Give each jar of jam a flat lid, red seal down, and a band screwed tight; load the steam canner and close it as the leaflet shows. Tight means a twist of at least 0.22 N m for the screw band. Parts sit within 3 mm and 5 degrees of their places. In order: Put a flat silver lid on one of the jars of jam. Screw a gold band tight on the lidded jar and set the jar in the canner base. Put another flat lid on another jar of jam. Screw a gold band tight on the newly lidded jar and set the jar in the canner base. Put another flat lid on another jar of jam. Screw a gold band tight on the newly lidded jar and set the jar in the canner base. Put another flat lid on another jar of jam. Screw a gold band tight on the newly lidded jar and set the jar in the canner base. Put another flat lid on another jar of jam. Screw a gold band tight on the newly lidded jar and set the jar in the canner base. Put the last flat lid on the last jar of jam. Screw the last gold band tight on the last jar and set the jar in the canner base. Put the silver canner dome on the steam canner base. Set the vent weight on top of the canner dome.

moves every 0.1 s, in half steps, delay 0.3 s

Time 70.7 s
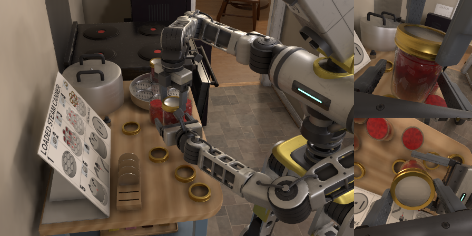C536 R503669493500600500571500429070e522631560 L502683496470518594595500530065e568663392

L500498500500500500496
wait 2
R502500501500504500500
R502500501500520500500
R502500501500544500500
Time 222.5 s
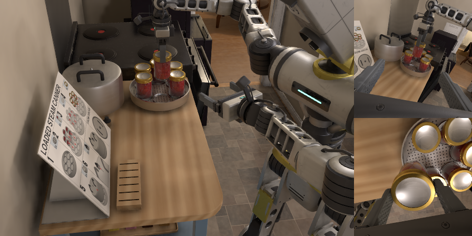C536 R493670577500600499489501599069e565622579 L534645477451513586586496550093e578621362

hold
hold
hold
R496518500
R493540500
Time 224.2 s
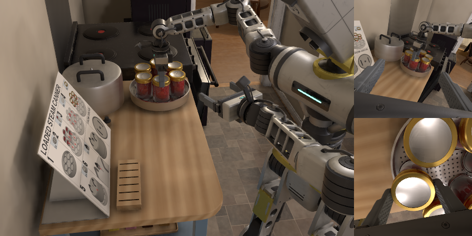C536 R492698578500600499489501599069e562625579 L534645477451513586586496550093e578621362

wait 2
R500500500
R502502501
hold
R500500500500500500514
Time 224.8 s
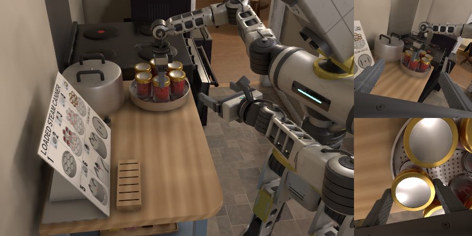C536 R492698578500600499489501599069e562625579 L534645477451513586586496550093e578621362

hold
hold
hold
R500498500
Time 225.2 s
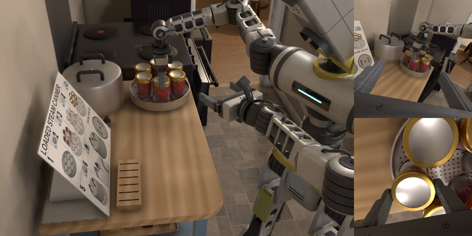C536 R492698578500600499488501599083e561625579 L534645477451513586586496550093e578621362

R500480500
R500456500500502500467
R493432500500508500500e504498500
R485420498499516502500
R477432495498534508500
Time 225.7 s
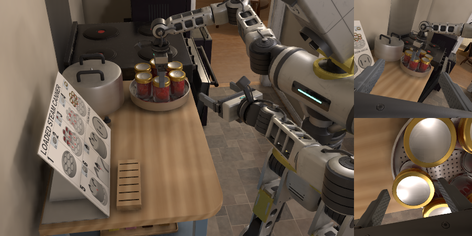C536 R491694578500600499489501599074e562625579 L534645477451513586586496550093e578621362

R474456496497552512500
R466470498492574516500
R455476496487590520500e497508501
R442482495482598522500
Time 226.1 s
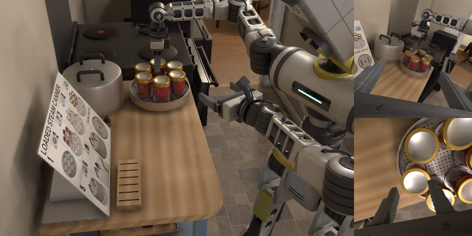C536 R487680577495600499513502599050e562624579 L534645477451513586586496550093e578621362

R433486491478598521500
R425492492474594519500
R422496490471592520500e464512494
R425498489467592520500e473516495
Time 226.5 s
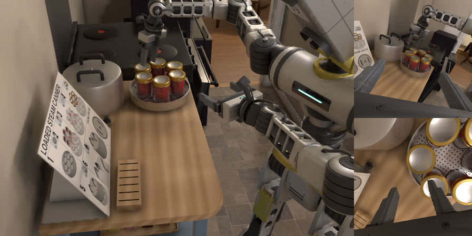C536 R476676576477597496571519567050e560625578 L534645477451513586586496550093e578621362

R428498491462592519500
R430496492458592519500
R430498492454590518500
R430498492449588518500
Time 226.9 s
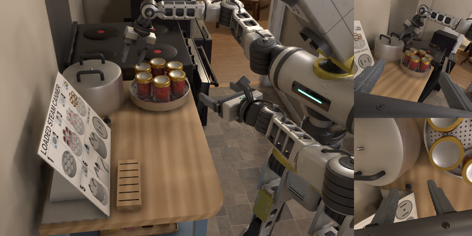C536 R459675575461592494592539502050e553627577 L534645477451513586586496550093e578621362

R430498492445586518500
R431498490445578518500e469514490
R433498491446570516500
R434500493449560514500
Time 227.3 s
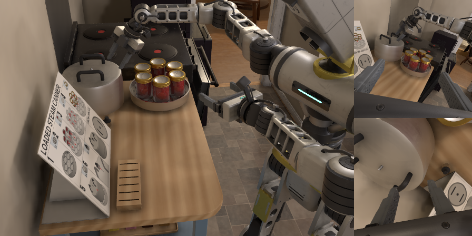C536 R444675573445583493565537433050e547628575 L534645477451513586586496550093e578621362

R439506493454550510500
R449510495467538508500
R463510496478524505500
R476508497488512504500
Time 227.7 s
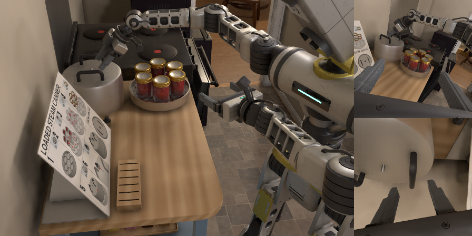C536 R430675571433574491524510403050e539631572 L534645477451513586586496550093e578621362

R487506499
R494506499500502500500
hold
R500500500500500500500
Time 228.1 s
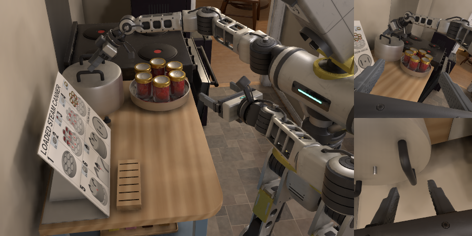C536 R424677571430571492512500401050e534632570 L534645477451513586586496550093e578621362

hold
hold
hold
R491510499
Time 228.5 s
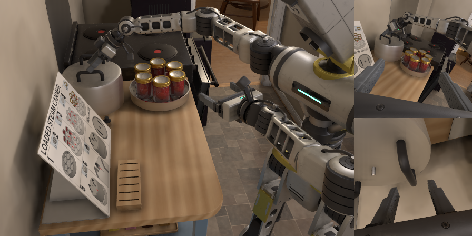C536 R424677570430571492512500401050e534632569 L534645477451513586586496550093e578621362

R480520497
R471528494
R468532495
R467532496
R469530497
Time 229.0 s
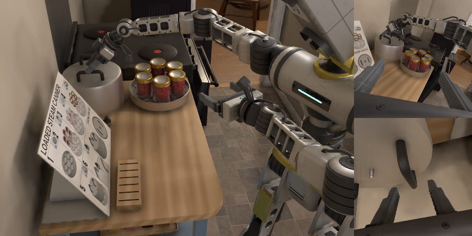C536 R420681570430571492512500401050e530633567 L534645477451513586586496550093e578621362

R474526496
R480520497
R487512499
R489508498
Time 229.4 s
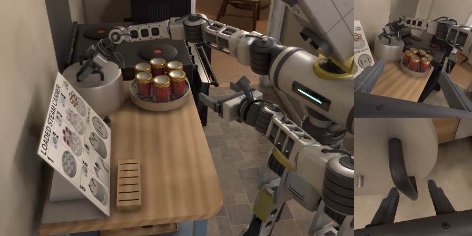C536 R414687569430571492512500401050e522635561 L534645477451513586586496550093e578621362

R494504499
hold
hold
R500500500500500500460
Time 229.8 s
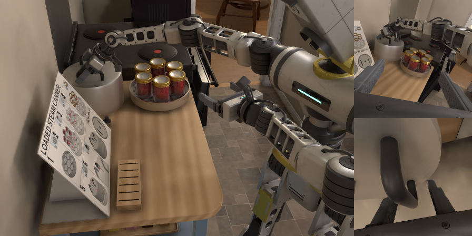C536 R412689569430571492512500401050e519637558 L534645477451513586586496550093e578621362

R500500500500500500460
R500500500500500500462
hold
hold
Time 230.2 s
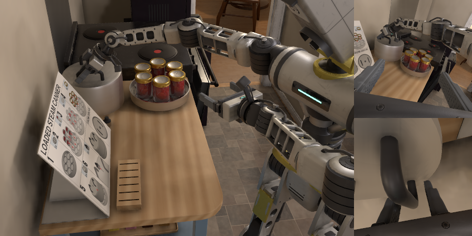C536 R412689569430571492512500401013e519637558 L534645477451513586586496550093e578621362

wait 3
Re500506500
hold
Re500512500 L500500500
hold
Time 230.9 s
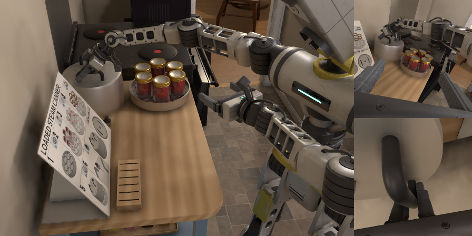C536 R412689569430571492512500401014e519637558 L534645477451513586586496550093e578621362

Re504514500
hold
Re500514500
hold
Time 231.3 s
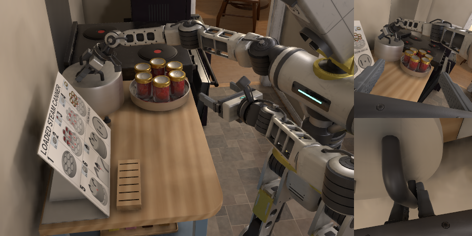C536 R412689569430571492512500401014e520640558 L534645477451513586586496550093e578621362

Re503514499
hold
Re504518498
hold
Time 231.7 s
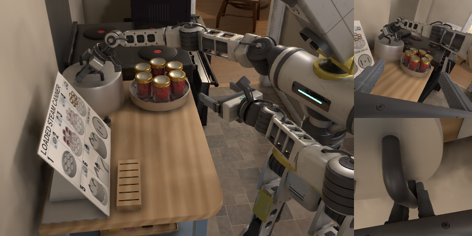C536 R412689569430571492512500401014e520642558 L534645477451513586586496550093e578621362

Re500520496
hold
Re500522493
Re499526490
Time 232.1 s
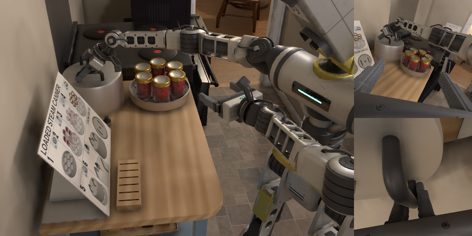C536 R412689569430571492512500401014e520645557 L534645477451513586586496550093e578621362

R500496500
R500482500
R503458499
R508426502e510474518
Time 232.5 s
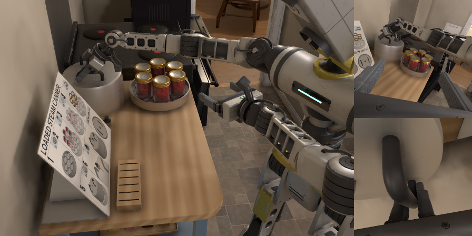C536 R412689569430571492512500401014e520649556 L534645477451513586586496550093e578621362

R515402502
R515390502
R518390502
R527396502
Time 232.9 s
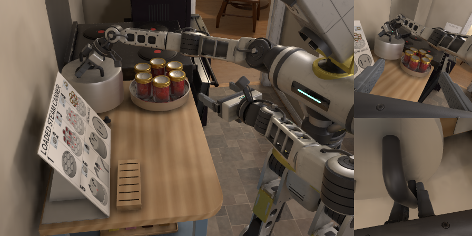C536 R413680569430571491511499401014e522645559 L534645478451513586586496550093e578621362

R533412504503498502500
R536448503e548406536
R538480502e554400531
R543496510e547420522
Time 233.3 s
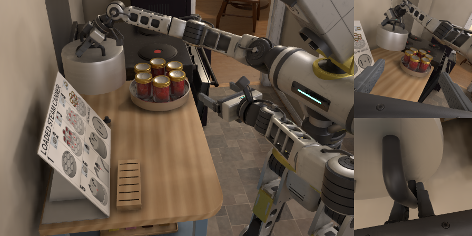C536 R417658570430571491511499401014e526634564 L533645477451513586586496550093e578621362

R542494512e541438513
R541494509e537446509
R560494509504500498500e556442511
R590494513
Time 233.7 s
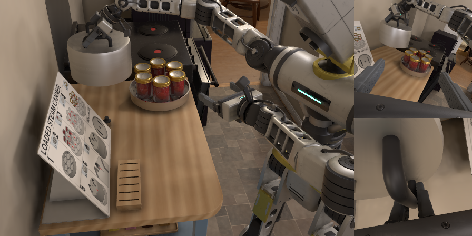C536 R425654570429570490512499401014e537617569 L534645477451513586586496550093e578621362

R611494518
R614498521e598442504
R610500520e593444494
R608498519
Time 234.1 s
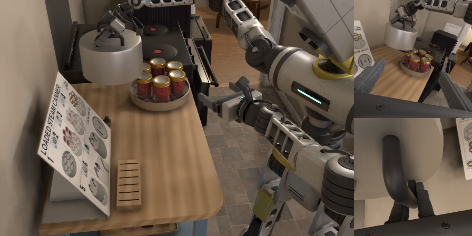C536 R440653572429570491512499401014e553605572 L533645477451513586586496550093e578621362

R601494515
R590494513
R571496511503500499500
R550496507
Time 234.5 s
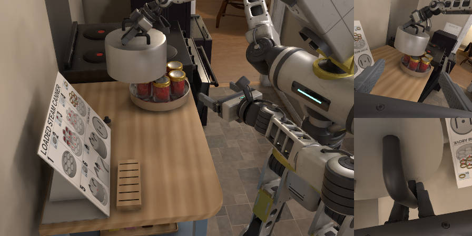C536 R463654576430570491512499401014e574598571 L534645477451513586586496550093e578621362

R530496504
R520496503
R512496500
R506496501504500498500
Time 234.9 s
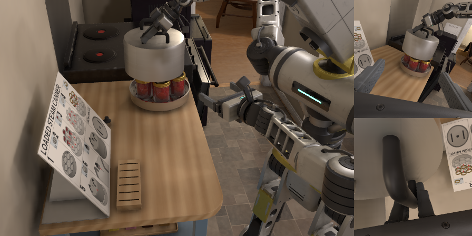C536 R477654578429570491511499401014e585598570 L534645477451513586586496550093e578621362

hold
hold
hold
R502496501506500499500
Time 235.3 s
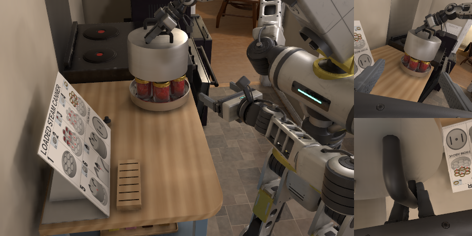C536 R479653578430571491511499401014e586597569 L534645477451513586586496550093e578621362

hold
hold
R501496498
hold
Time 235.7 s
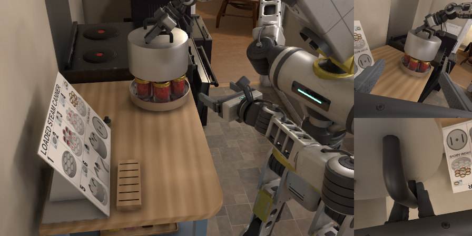C536 R479654578430571492511500401014e586597569 L534645478451513586586496550093e578621362

R503498499
R506506501504498500500
R506518501
R504530500
R503540499e494518510
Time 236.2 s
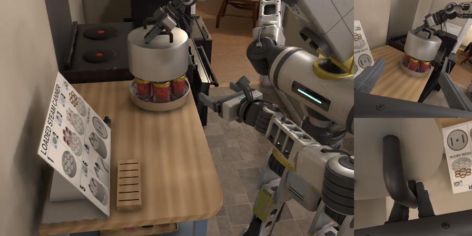C536 R479654578430571492512500401014e586597569 L534645477451513586586496550093e578621362

R503546499e493520512
R503548499e488514509
R503548499e487510506
R502544501e485508505
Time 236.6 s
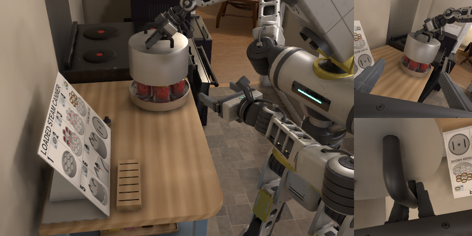C536 R479661578430571492512501401014e585601572 L534645477451513586586496550093e578621362

R502536501e485506505
R503524502e489502503
R502516501e490500501
R503510499e491496499
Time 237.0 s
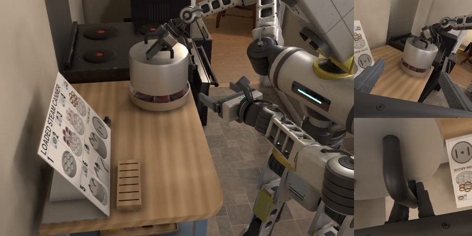C536 R479672578430571491513500401014e583605574 L534645477451513586586496550093e578621362

R502502501e492494498
Re497494498
Re497494498
Re495492497
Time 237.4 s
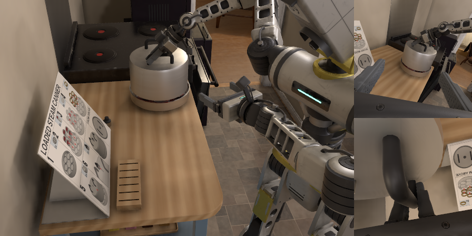C536 R479676578430571492512500401014e582606574 L534645477451513586586496550093e578621362

hold
hold
hold
hold
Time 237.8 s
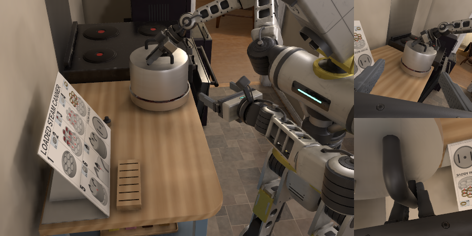C536 R479676578430571492512500401014e582606574 L534645477451513586586496550093e578621362

R503496502
R503494502
hold
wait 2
R504504500
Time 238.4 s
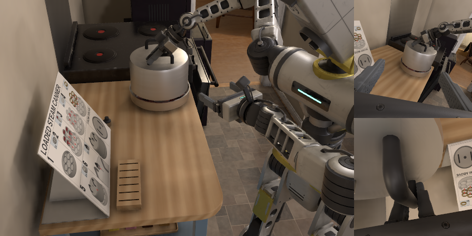C536 R479675578430571492512500401014e583605574 L534645478451513586586496550093e578621362

R504510500
R504514500
R504516500
R502516501
R502516501
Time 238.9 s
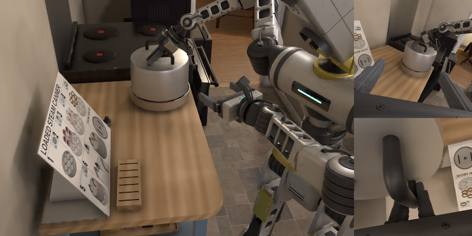C536 R480677578430571492512500401014e582606574 L534645477451513586586496550093e578621362

R502512501
R502508501
hold
hold
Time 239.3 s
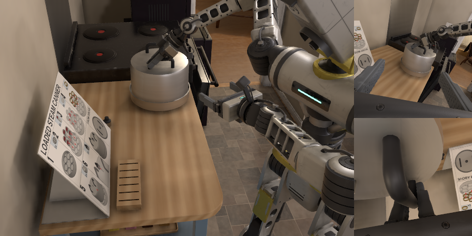C536 R480681578430571492512500401014e581608575 L534645477451513586586496550093e578621362

hold
R502498501503500499500
hold
hold
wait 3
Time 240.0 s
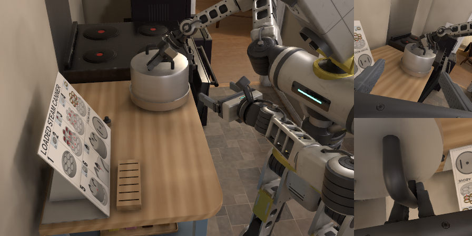C536 R480682578431571492512501401014e581608575 L534645477451513586586496550093e578621362

hold
hold
R500500500500500500531
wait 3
R503496499
R511482502
R518462504
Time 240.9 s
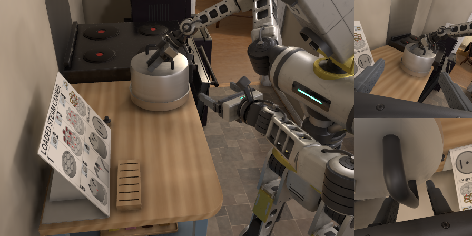C536 R480682579430571492512500401045e581608575 L534645477451513586586496550093e578621362

R527438505
R529426502500500500485
R511440490
R480466476502496497500e485480493
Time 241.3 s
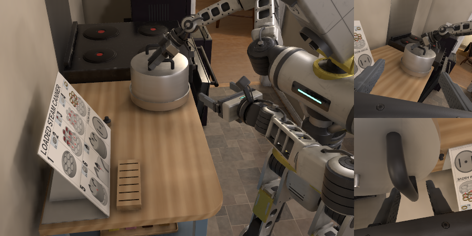C536 R482676579431571492512501401045e586605573 L534645477451513586586496550093e578621362

R443498456506486490500
R418520443509478485500
R407538434511470478500
R408550432513464475500
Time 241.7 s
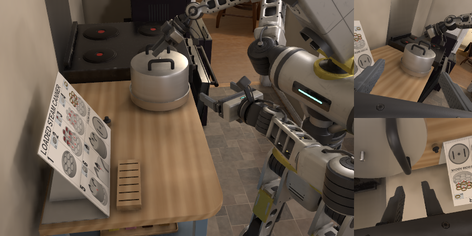C536 R482665576432573491514502401030e583599571 L534645477451513586586496550093e578621362

R415566436514462473500e366550500
R423582441514460473500
R434596450510460476500
R446602458506462478500
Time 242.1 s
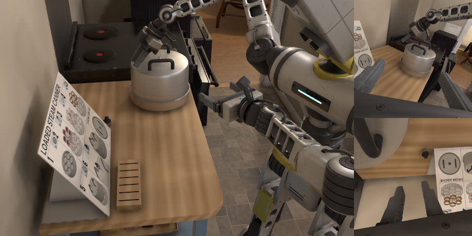C536 R463674562448584484538506408030e555603572 L534645477450513586586496550093e578621362

R459590468503470483500
R469572474502482489500
R478550482502490497500
R484534488
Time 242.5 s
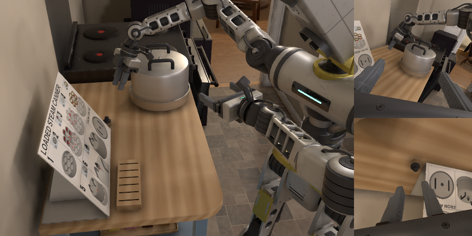C536 R449695552470593477563502423030e533624568 L534645477451513586586496550093e578621362

R490520494
R493512496500500500500
R497506498
hold
